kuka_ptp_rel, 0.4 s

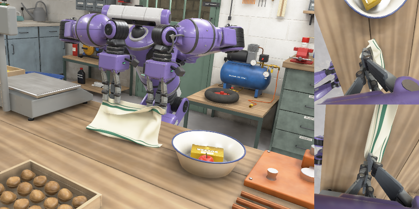R joints 139 24 -74 74 -84 95 -15, 590 205 919, 8 1 -100, 99 9 8, 0. L joints -21 117 65 96 106 -88 -59, 574 394 921, 7 1 -100, 99 9 7, 0. Torso joints 245. Camera 1435 913 1264, -81 -49 -31, -53 84 7

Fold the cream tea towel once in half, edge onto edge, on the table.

R: PTP_REL {A1 -3.05, A2 1.48, A3 -0.27, A4 10.02, A5 0.54, A6 -1.53, A7 7.83}
R: GRIP(1.0)
L: PTP_REL {A1 -0.08, A2 -5.72, A3 -1.89, A4 9.66, A5 -1.77, A6 0.37, A7 4.04}
